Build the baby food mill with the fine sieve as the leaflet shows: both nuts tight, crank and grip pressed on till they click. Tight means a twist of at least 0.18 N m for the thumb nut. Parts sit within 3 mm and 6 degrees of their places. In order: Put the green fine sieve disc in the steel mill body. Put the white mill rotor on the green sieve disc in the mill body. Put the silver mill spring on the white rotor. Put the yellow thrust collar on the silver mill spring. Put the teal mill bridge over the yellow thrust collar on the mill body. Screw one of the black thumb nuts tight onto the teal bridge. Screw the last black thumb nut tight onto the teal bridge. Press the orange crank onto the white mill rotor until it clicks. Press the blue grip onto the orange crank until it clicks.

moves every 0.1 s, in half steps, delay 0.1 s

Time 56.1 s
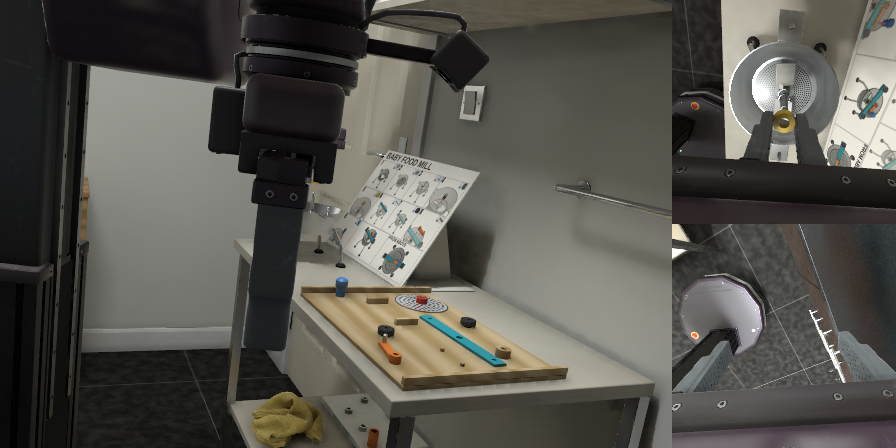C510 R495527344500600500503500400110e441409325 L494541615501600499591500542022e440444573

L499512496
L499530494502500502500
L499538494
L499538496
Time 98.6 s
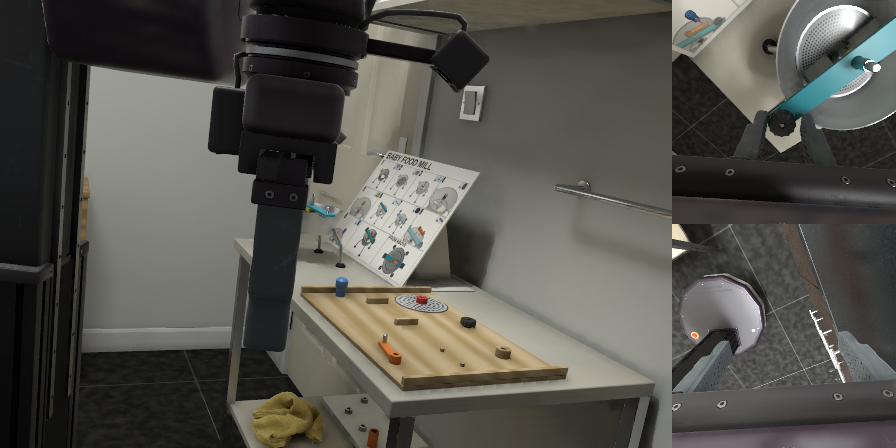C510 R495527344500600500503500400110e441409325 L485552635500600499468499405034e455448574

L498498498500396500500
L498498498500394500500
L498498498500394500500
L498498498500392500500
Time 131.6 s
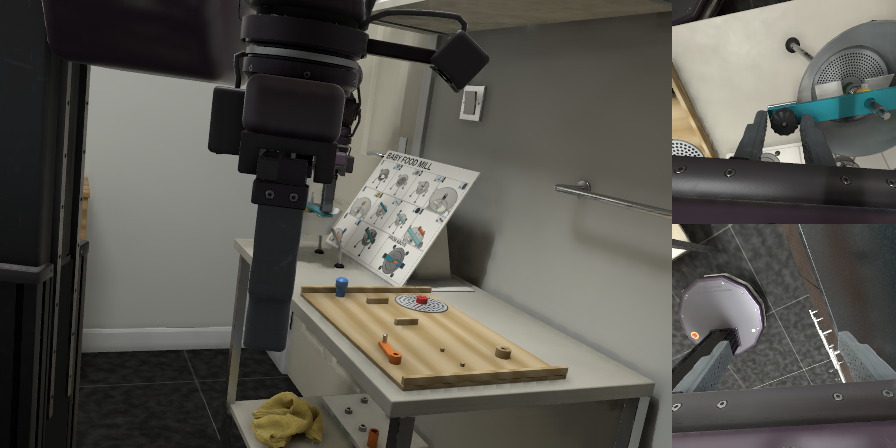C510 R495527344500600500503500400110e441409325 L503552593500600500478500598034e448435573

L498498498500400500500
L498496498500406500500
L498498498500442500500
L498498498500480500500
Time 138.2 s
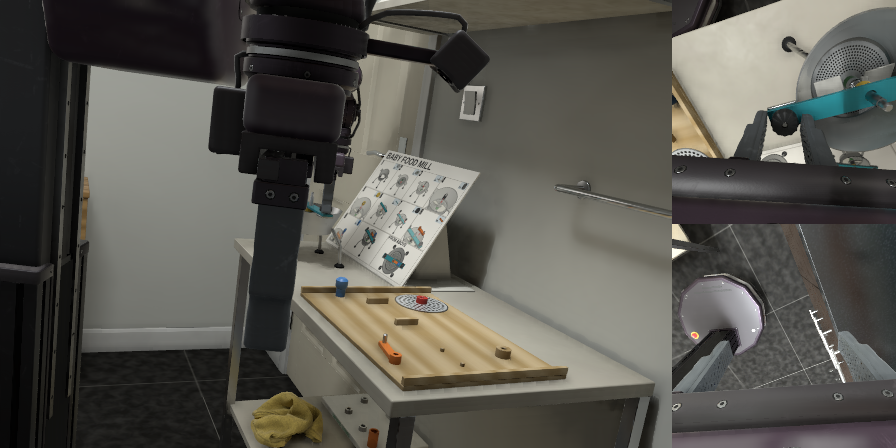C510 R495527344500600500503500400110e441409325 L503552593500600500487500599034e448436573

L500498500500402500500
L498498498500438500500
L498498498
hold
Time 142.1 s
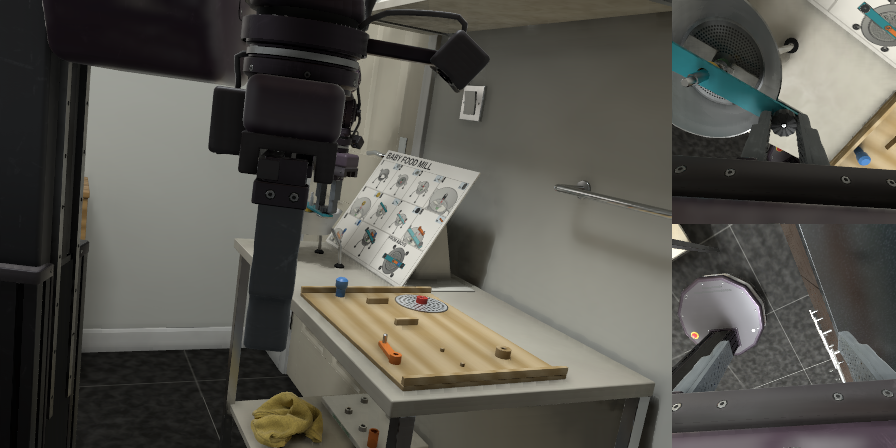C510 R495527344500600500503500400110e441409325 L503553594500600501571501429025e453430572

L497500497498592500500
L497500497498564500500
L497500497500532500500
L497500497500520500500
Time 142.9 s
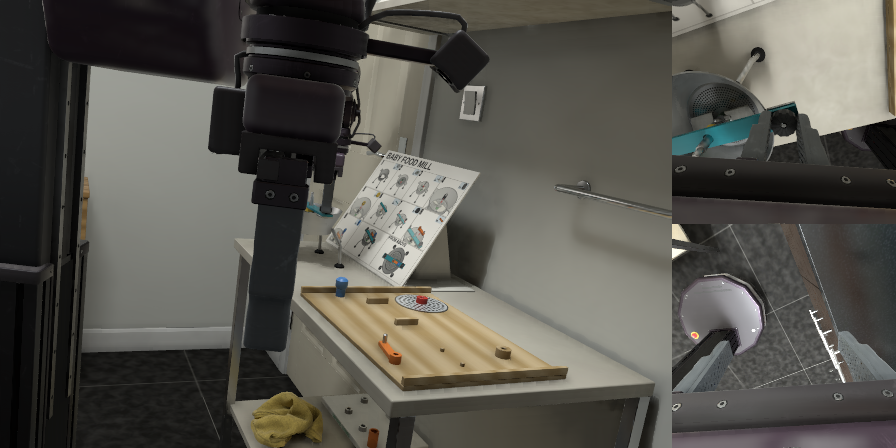C510 R495527344500600500503500400110e441409325 L503553594500600501501501400025e456427571

L498500498500518500500
L498500498500518500500
L498500498500516500500
L498498498500494500500
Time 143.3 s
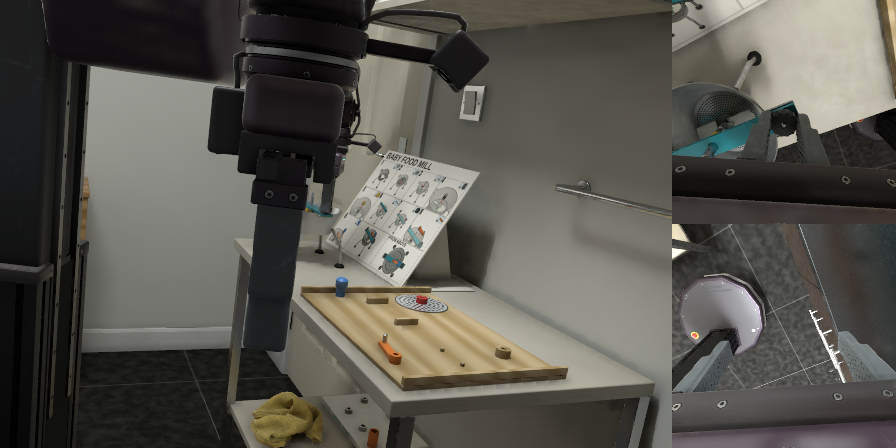C510 R495527344500600500503500400110e441409325 L503553593500600501488501401025e456427571

hold
hold
hold
hold
L498498498500518500500
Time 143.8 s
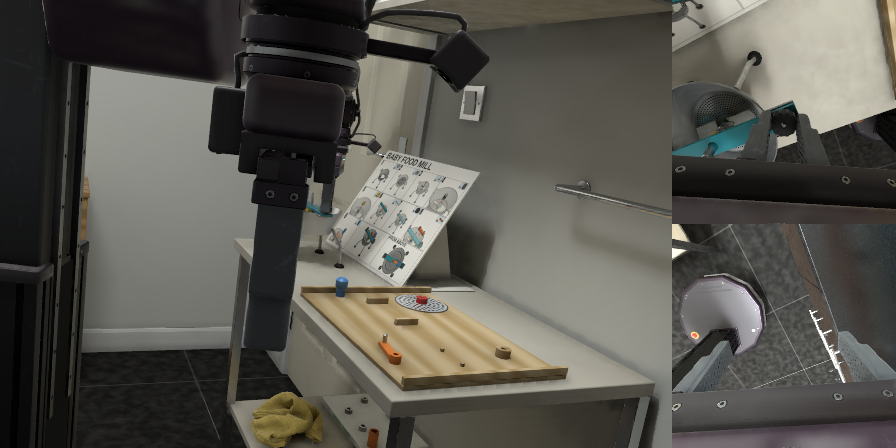C510 R495527344500600500503500400110e441409325 L503553593500600501490501401025e456427571

L498498498500538500500
L498498498500546500500
L498498500500546500500
L500498500500548500500
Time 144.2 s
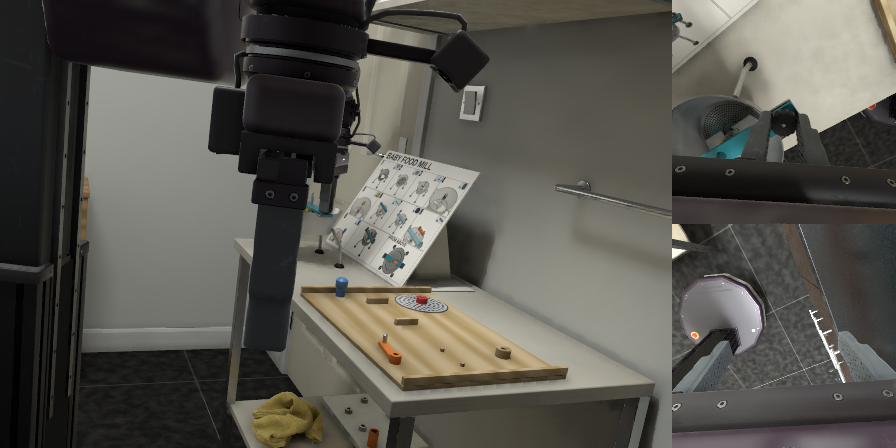C510 R495527344500600500503500400110e441409325 L503553593500600500469500405026e457426571

L500498500500544500500
L500498500500528498500
hold
L498498500502504500500
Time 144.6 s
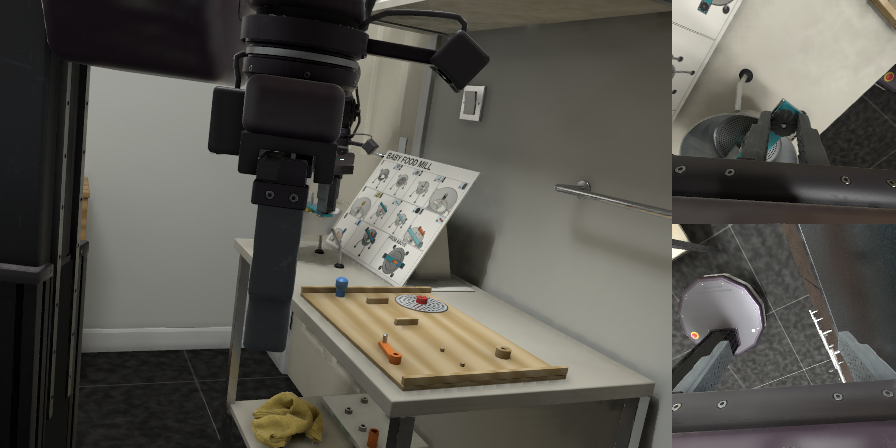C510 R495527343500600500503500400110e441409325 L503553593500600500444500417026e459425570

hold
hold
L498498500502502500515
L498498500500502500511
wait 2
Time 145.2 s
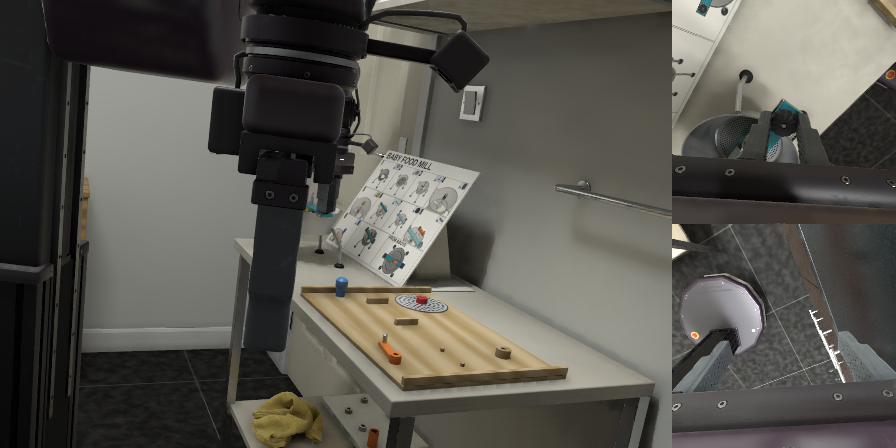C510 R495527343500600500503500400110e441409325 L503553593500600500443500418026e459425570

hold
hold
L497496497
L497474497
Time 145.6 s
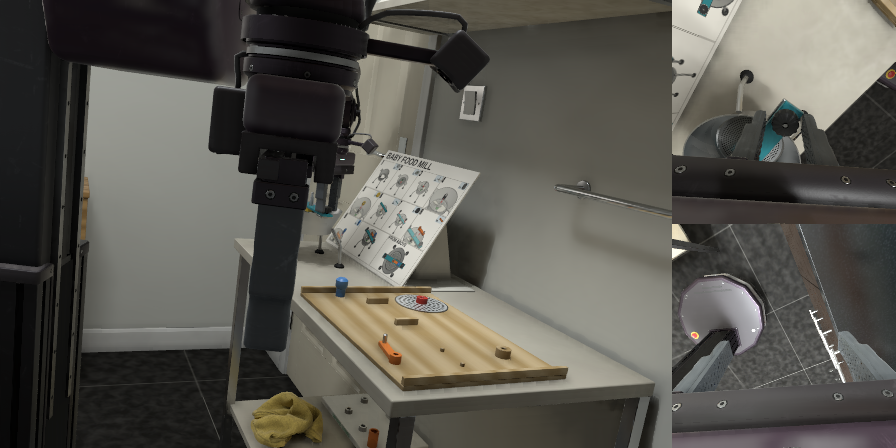C510 R495527344500600500503500400110e441409325 L503553594500600500442500418037e459425570

L498452490500502500500
L498450464500506500500
L494462431500510500496
L495486409500514500500
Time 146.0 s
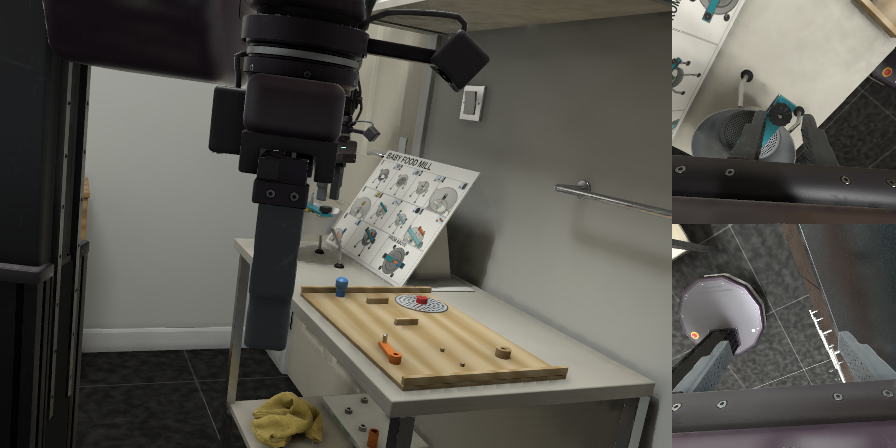C510 R495527344500600500503500400110e441409325 L503545590500600500441500420037e458417567

L498508400500516500500
L499522400500516500500
L502526401498516500500
L506524400498516500500
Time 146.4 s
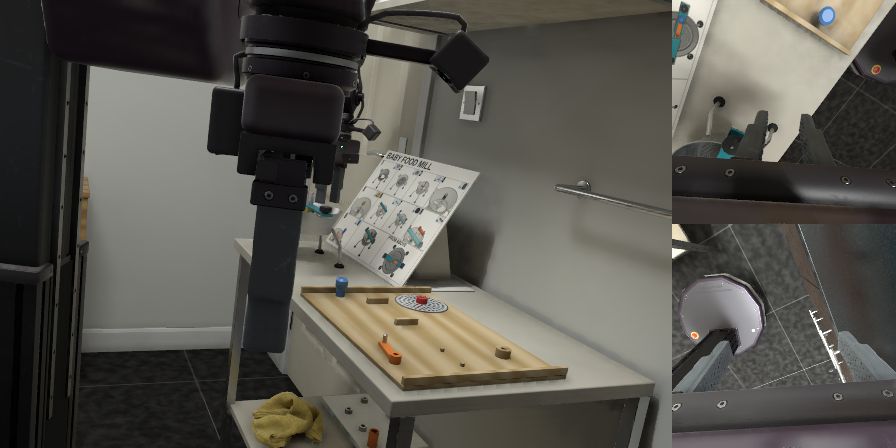C510 R495527343500600500503500400110e441409325 L503545569500600501432501427033e458415566

L508524402500516500500
L510524401500514500500
L512524403500514500500
L511518424500512500500
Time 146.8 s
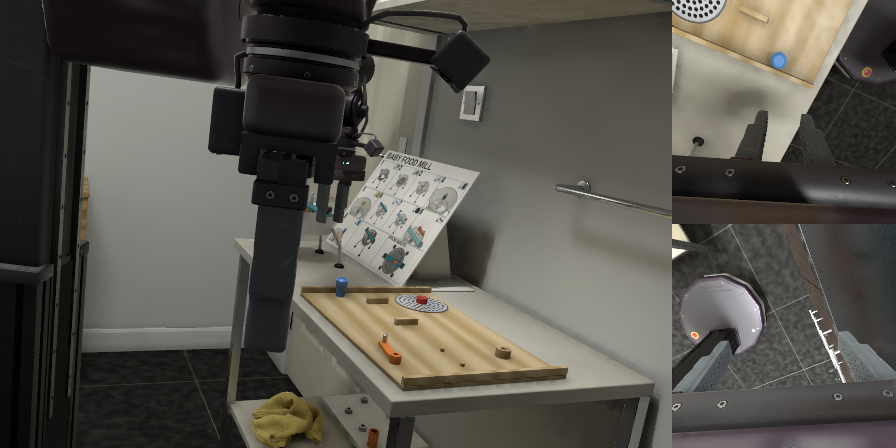C510 R495527343500600500503500400110e441409325 L505551547500600500423500436033e461426570

L508512447500508500500
L507510457500508500500e461638507
L505510460500506500500e461650492
L509514449500508500500
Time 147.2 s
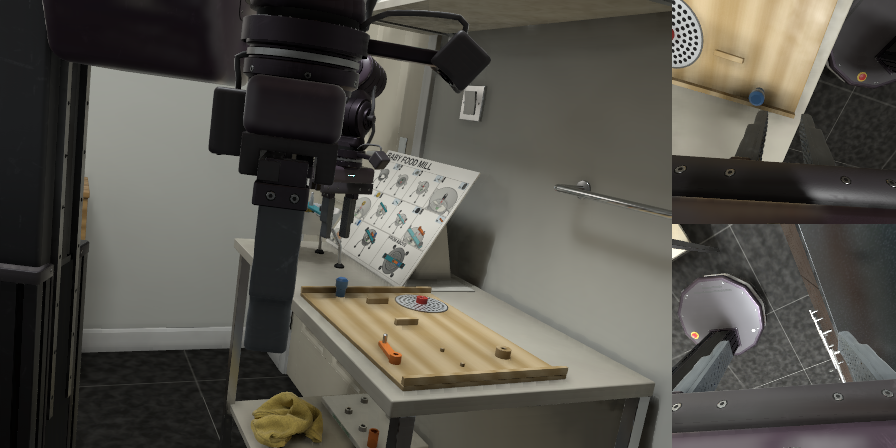C510 R495527343500600500503500400110e441409325 L508555533500600500419500442033e456452574

L514518437500510500500e515622468
L520516428500512500500e549576472
L522518425500512500500e571538478
L522518425500512500500e579524478
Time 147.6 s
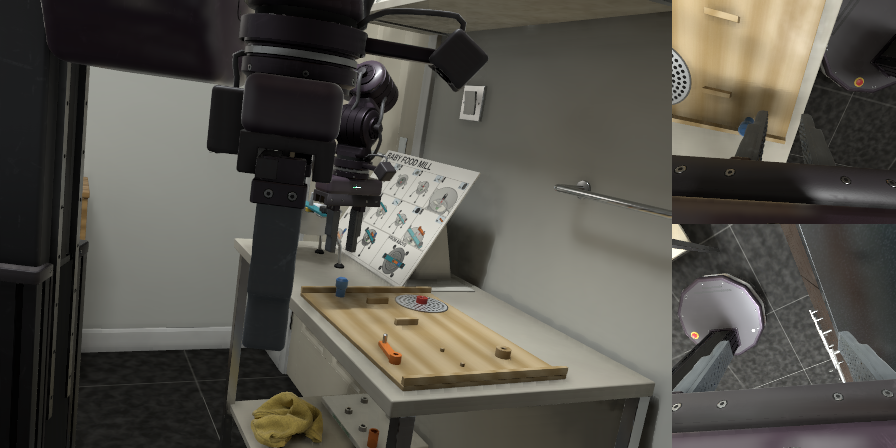C510 R495527343500600500503500400110e441409325 L512558520500600500415500448033e459477569

L524518425500514500500e584522471
L528520418500514500500e591522460
L533522410500514498500e595524447
L536524408500516500500e593522442
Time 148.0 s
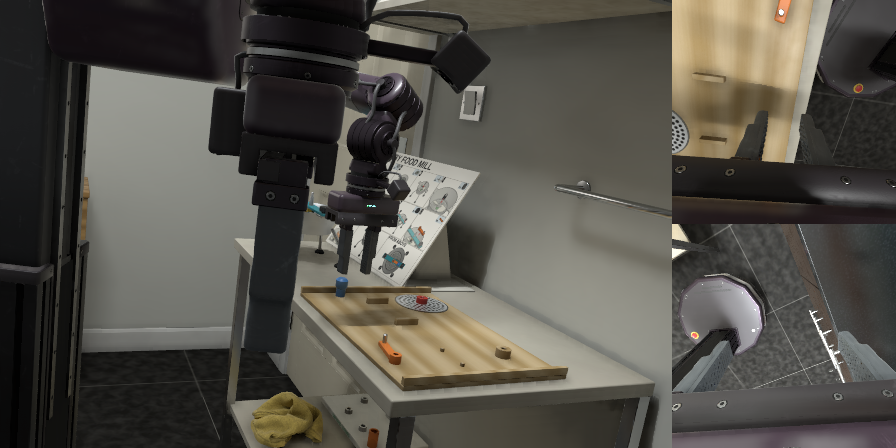C510 R495527343500600500503500400110e441409325 L518563503500600500410500457033e478483562

L539524411500516500500e591512434
L540522415500516500500e587500433
L537520422500514498500e579490435
L534518433498512498500e567482442
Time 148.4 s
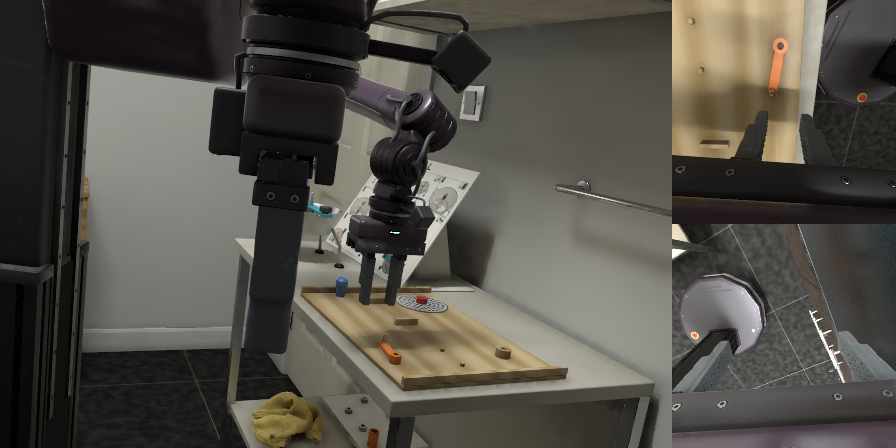C510 R495527343500600500503500400110e441409325 L527568483500600500405500468033e498485548

L527514449498510500500e552480451
L519508465500506500500e540480460
L512504479500504498500e527484473
L504502491
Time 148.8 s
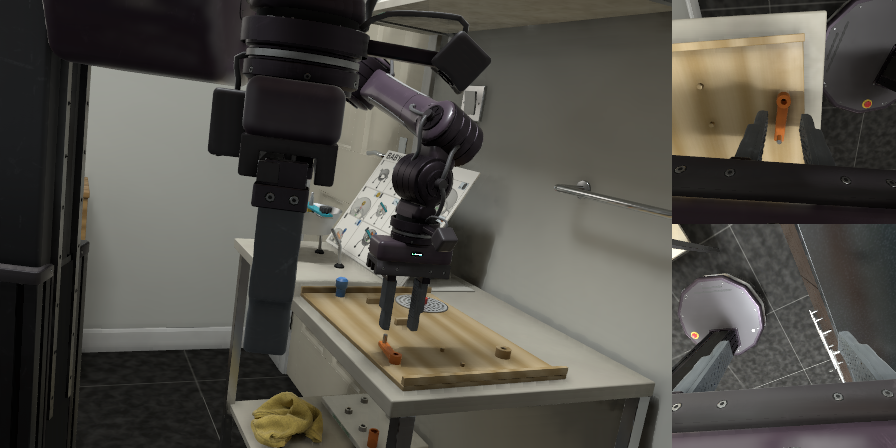C510 R495527343500600500503500400110e441409325 L534572471500600501403500475033e511481537

hold
hold
hold
hold
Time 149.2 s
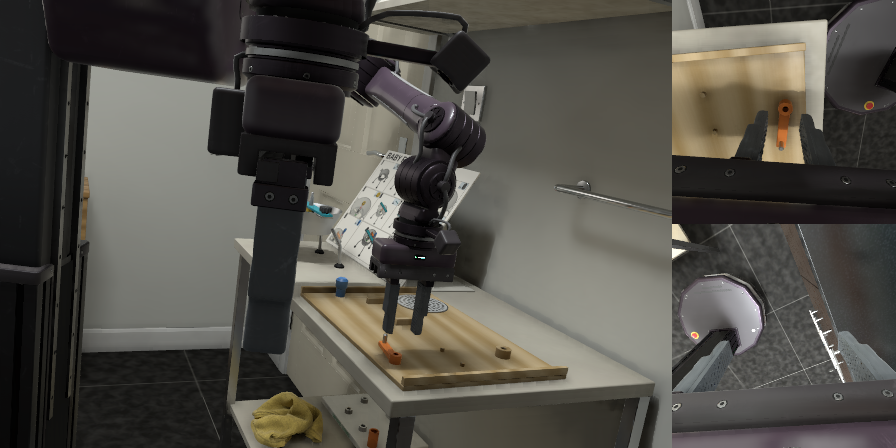C510 R495527343500600500503500400110e441409325 L535572469500600500403500476033e512480536

hold
L498500502
L499500504
hold
hold
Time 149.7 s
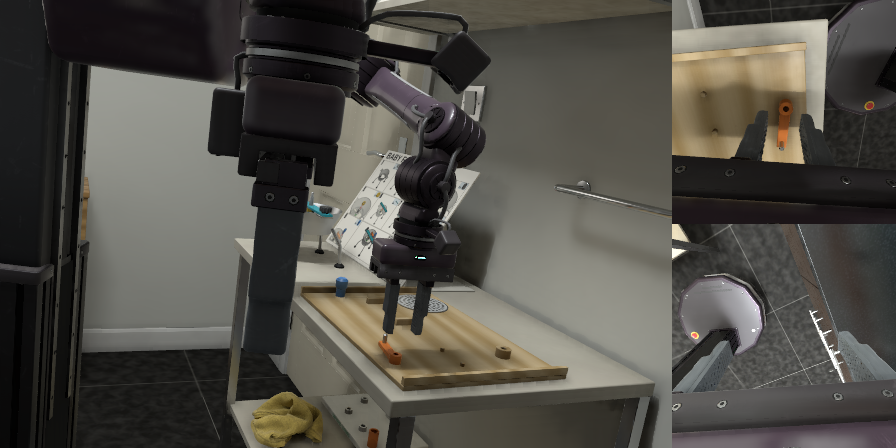C510 R495527343500600500503500400110e441409325 L535572470500600500403500476033e512480536

hold
L497514503500502500500
L493528504
L492536502500502502500
L498540500
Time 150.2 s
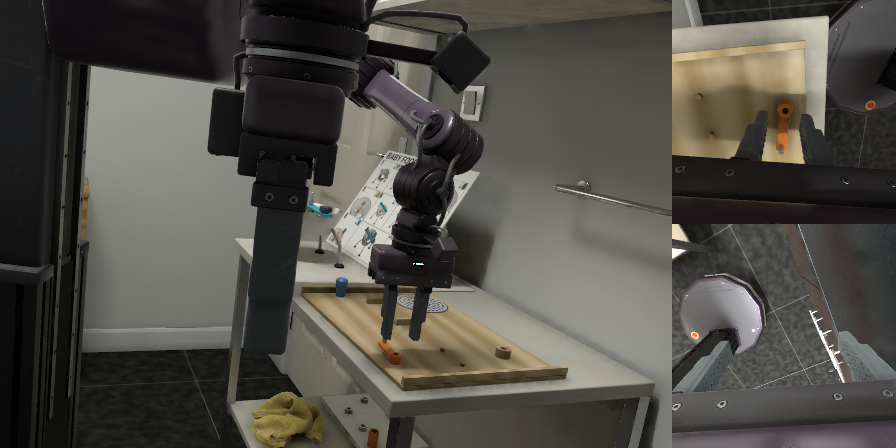C510 R495527343500600500503500400110e441409325 L534576470500600500403500477033e511482536

L498534500
L497526503
L498512502
hold
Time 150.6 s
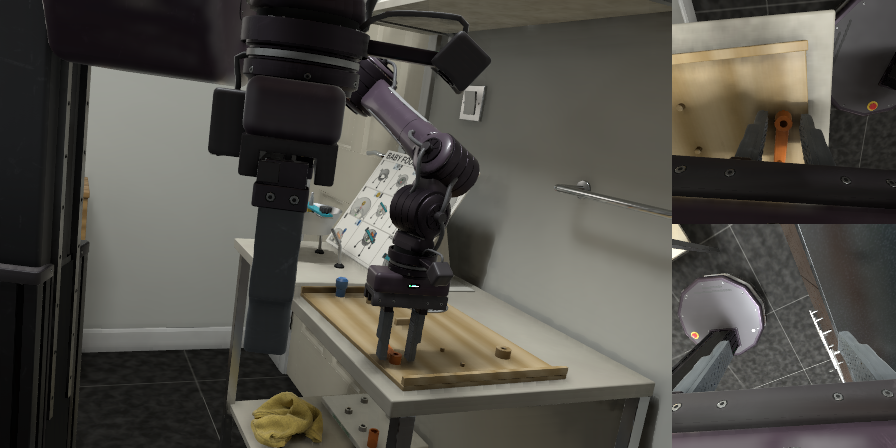C510 R495527343500600500503500400110e441409325 L534583470499600501403499478033e511485534

hold
L498500502500500498477
hold
hold
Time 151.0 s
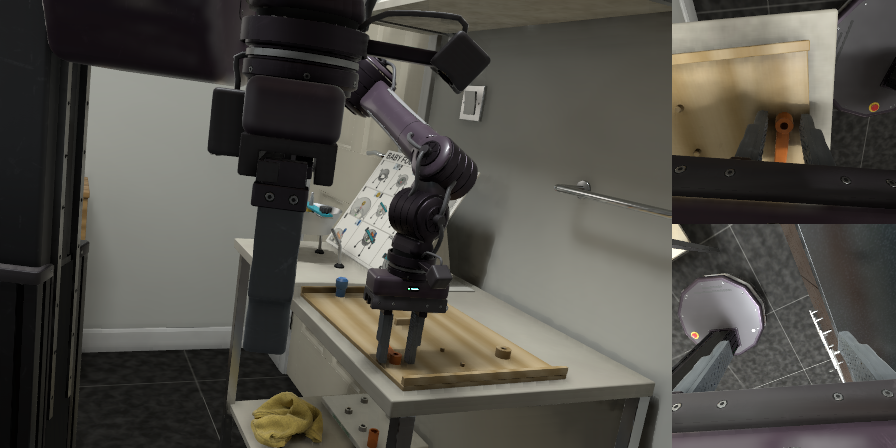C510 R495527343500600500503500400110e441409325 L534584470500600500403500478033e511485534

L498498500
hold
hold
hold
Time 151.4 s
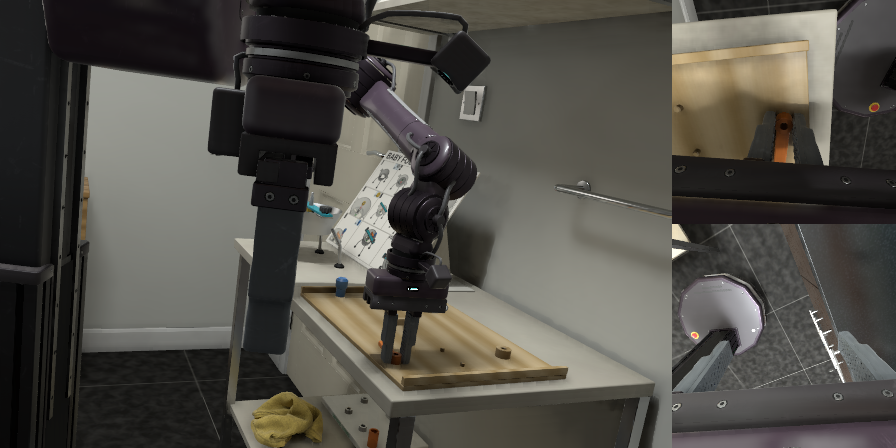C510 R495527343500600500503500400110e441409325 L534584470500600500403500478017e511485534

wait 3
L497474507498496500500
L496450517500490500500
L488448544500474500500
L479456570500456500500
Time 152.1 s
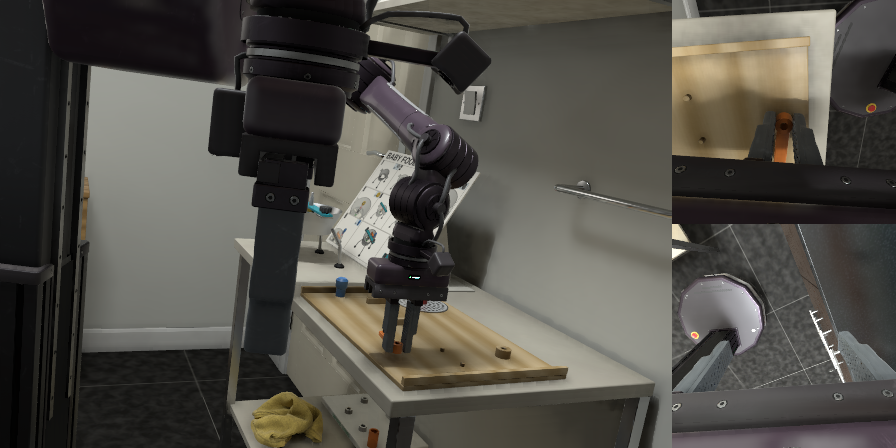C510 R495527343500600500503500400110e441409325 L534578471500600500403500474017e510483537

L474466584500446500500
L475474588500444500500
L475476588500444500500
L477474585500444500500
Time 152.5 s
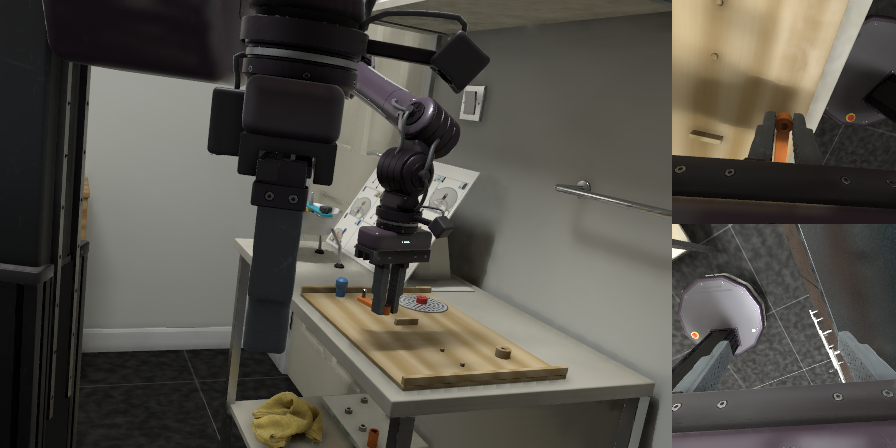C510 R495527343500600500503500400110e441409325 L529570488501600500420500440017e500477552

L475476586500444502500
L475476586500444502500
L477474585500444500500
L475474586500444500500
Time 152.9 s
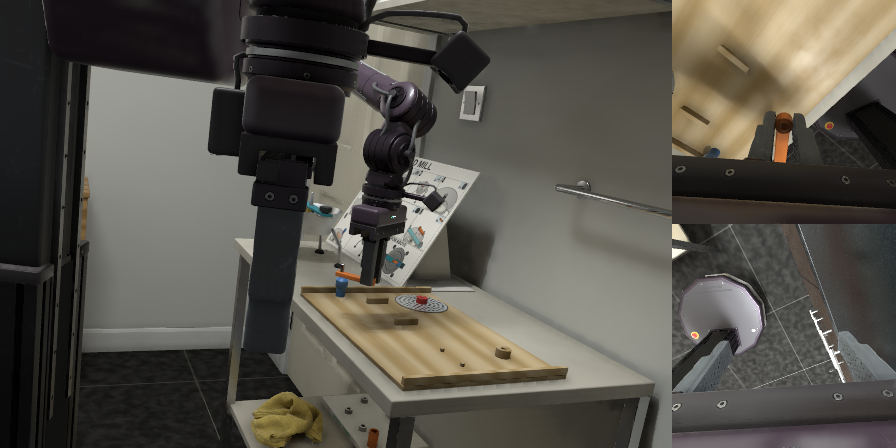C510 R495527343500600500503500400110e441409325 L524565507500600500453500412017e485470565

L475476586500444500500
L477476585500446500500
L477474587500446500500
L475474586500444500500
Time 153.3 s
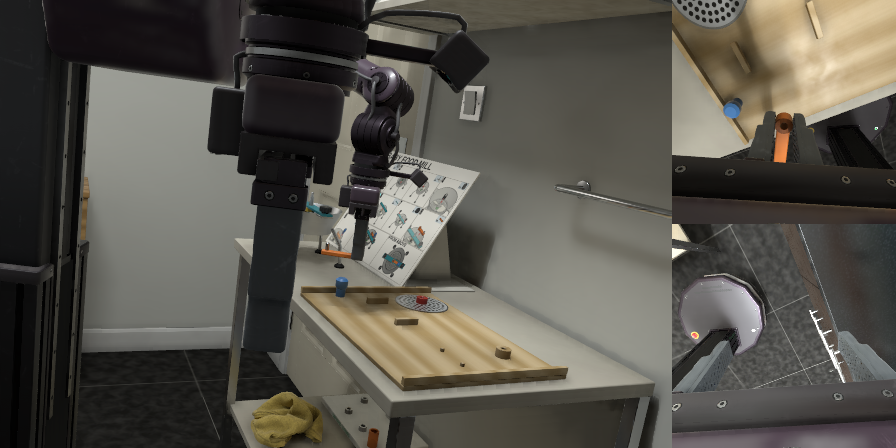C510 R495527343500600500503500400110e441409325 L518559526500600500495500400017e469460572

L475474586500444500500
L477474585500444500500
L475476586500444500500
L477476585500444500500
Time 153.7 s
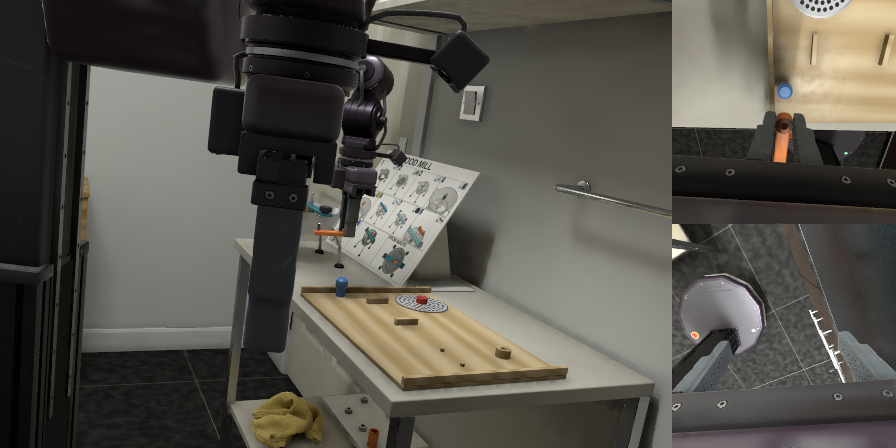C510 R495527343500600500503500400110e441409325 L513554545500600500537500407017e454449574

L477474585500444500500
L475474586500444500500e455480494
L474474584500446500500
L476474583500446502500
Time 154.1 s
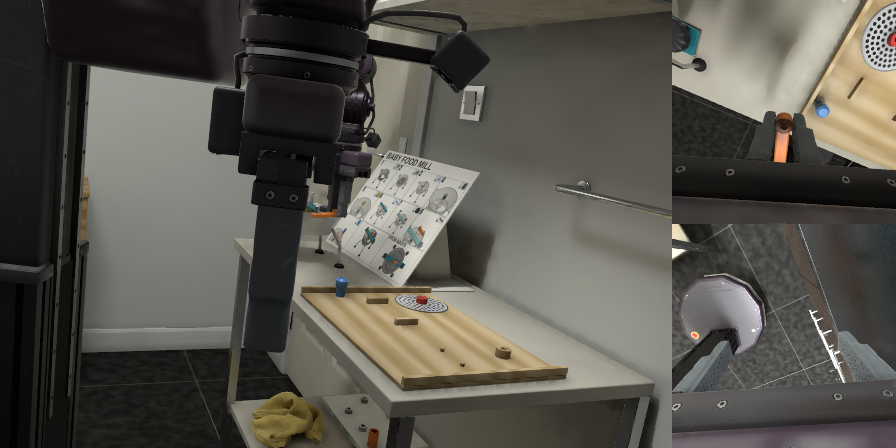C510 R495527343500600500503500400110e441410325 L507548565500600500573499432017e443442573

L474476584500444502500
L477478585502444500500
L477480585502444500500
L476486583500444500500
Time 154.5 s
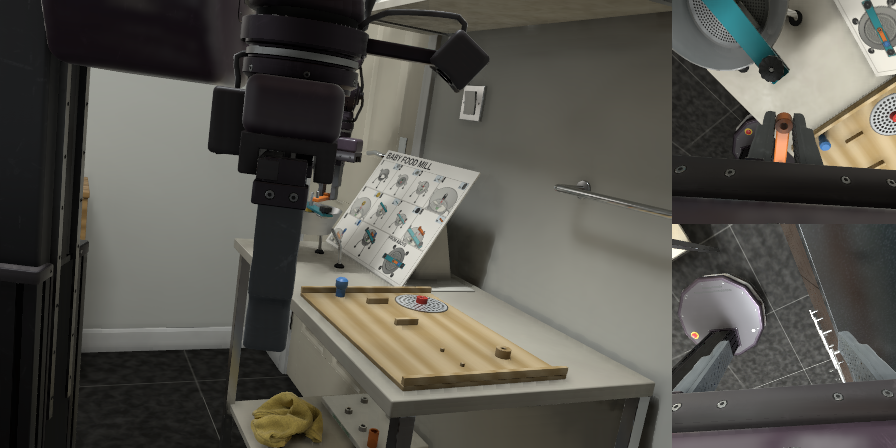C510 R495527344500600500503500400110e441410325 L502543584500600500595500469017e438439572

L474490584500444500500
L476494582502446500500
L478494575502450500500
L480494566500456500500
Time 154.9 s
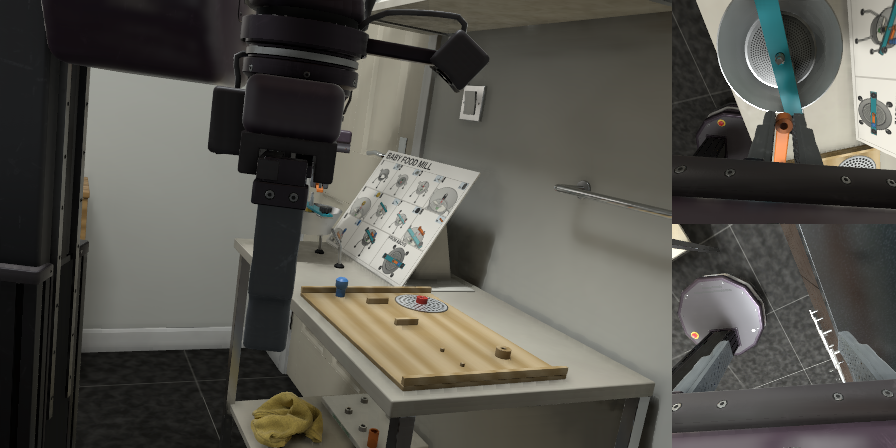C510 R495527344500600500503500400110e441410325 L497541602500600500599500512017e438439572

L485494549500468500500
L489496531502480502500
L493496514502488502500
L497498503500496500500
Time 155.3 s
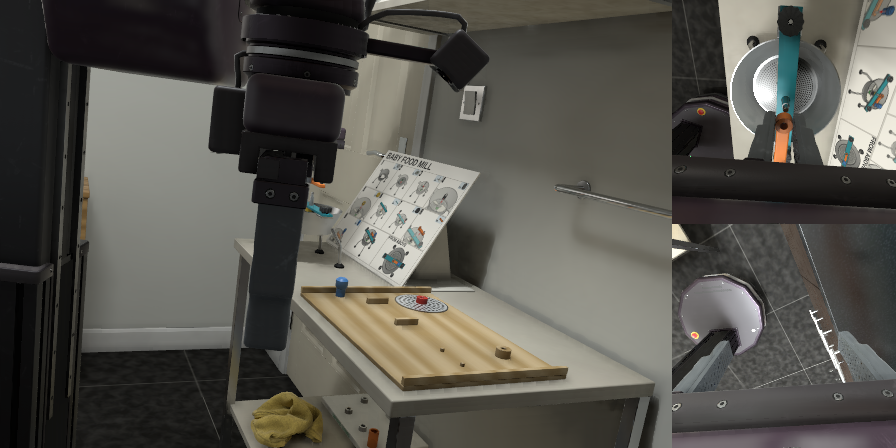C510 R495527344500600500503500400110e441410325 L493540614500600500593500537017e440440572

hold
hold
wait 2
L499496496
L499496494
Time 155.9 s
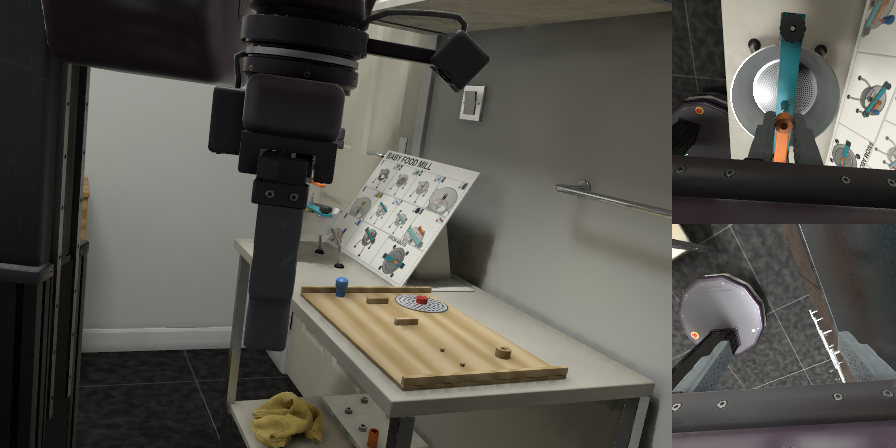C510 R495527344500600500503500400110e441410325 L493540615500600500592500538017e440441572

hold
hold
hold
L498500498
L498506498
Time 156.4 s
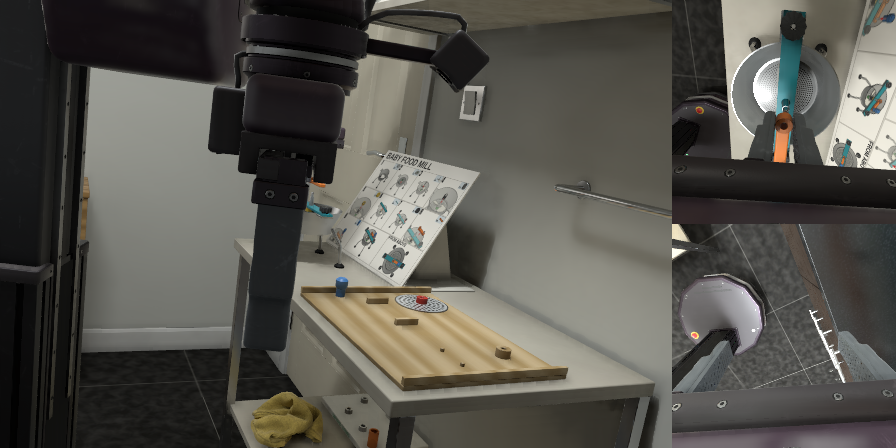C510 R495527344500600500503500400110e441410325 L493540614500600500592500538017e440440572

L500508498
L500508498
L500510498
L500510498
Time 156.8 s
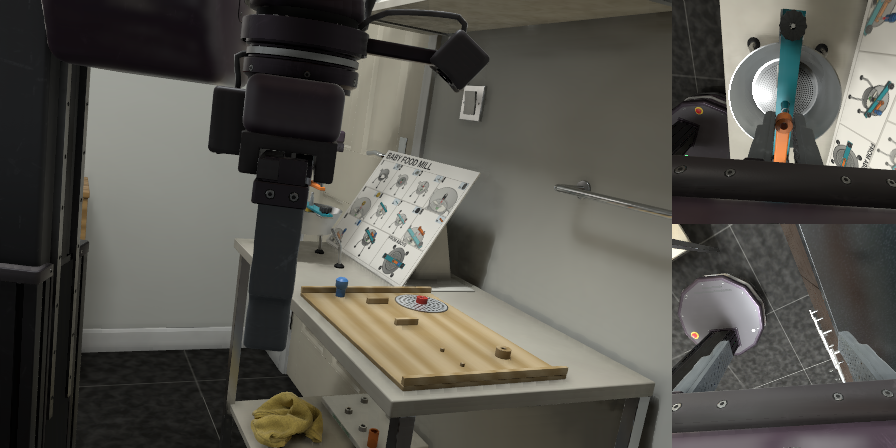C510 R495527344500600500503500400110e441410325 L493542614500600500592500538017e441441573

L500508498
L500508498502498498500
L500508498
L497508497500500500500
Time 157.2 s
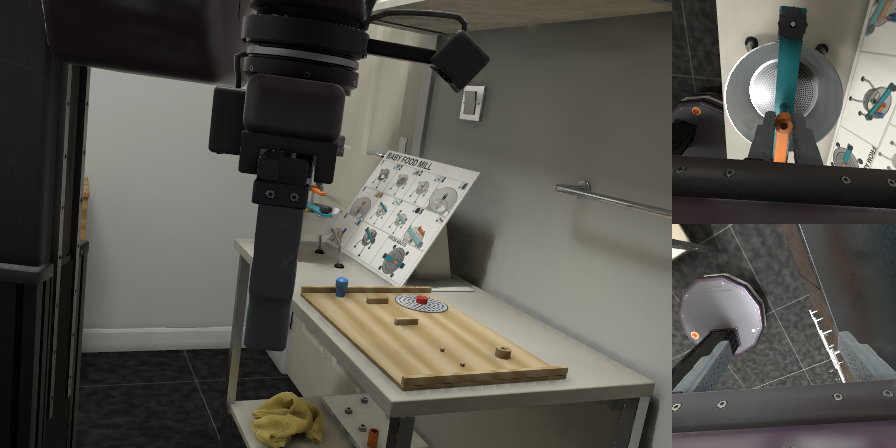C510 R495527344500600500503500400110e441410325 L494545614500600500592499539017e442441573

L500510498
L500510498
L498508498
L498508498
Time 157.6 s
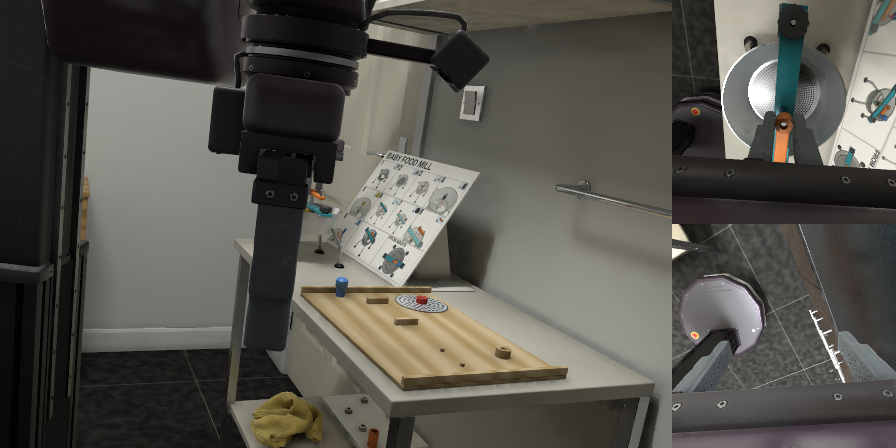C510 R495527344500600500503500400110e441410325 L494547614500600500592500539017e443442573

L498508498
L498502498
L498500498
hold
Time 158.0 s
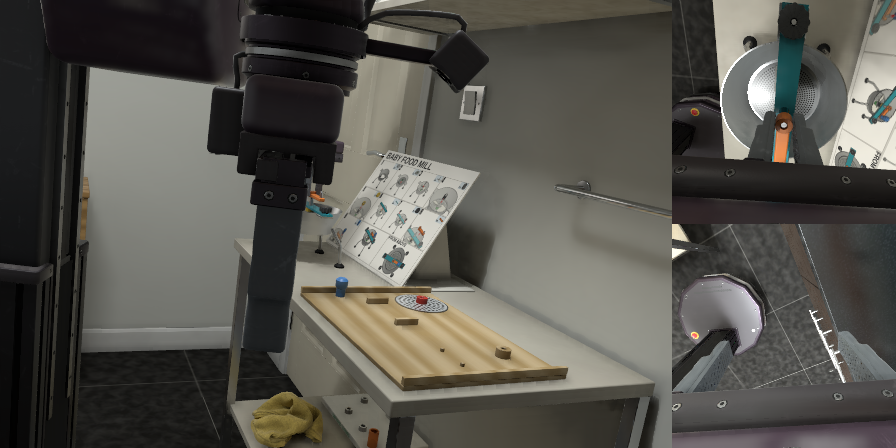C510 R495527343500600500503500400110e441410325 L494548614500600500592500539017e443442573

hold
L498498498500500500515
L498498498500500500510
hold
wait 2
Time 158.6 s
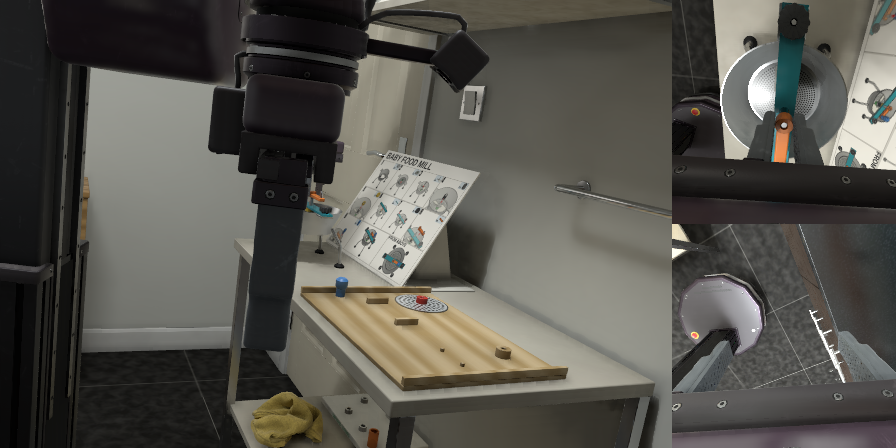C510 R495527344500600500503500400110e441410325 L494548614500600500592500539025e443442573

hold
hold
L498482498e494500499
L499454496e483500498
L506442472e472488494
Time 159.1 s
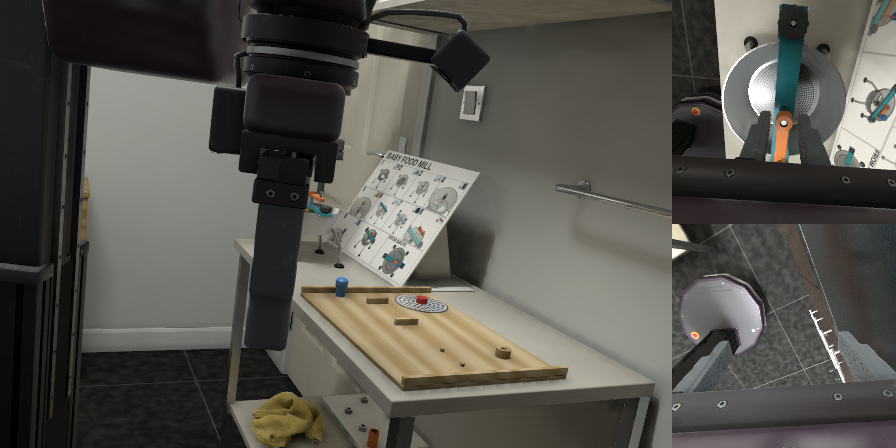C510 R495527344500600500503500400110e441410325 L494545614500600500592500539027e442442573

L514448435500498500511e472482492
L521470411e476488493
L526496400e487498497
L528522397e502508502
